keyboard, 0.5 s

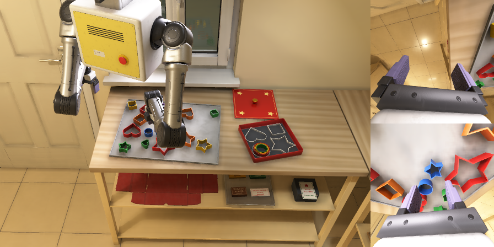R -149 1240 1290, 1 100 0, 52 0 -85, 55. L -513 1171 1508, 0 100 0, 92 0 -40, 94. Base. Camera 1319, 0 69 72, 100 0 0

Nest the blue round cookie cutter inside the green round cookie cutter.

R> a33 f17 w8 e2
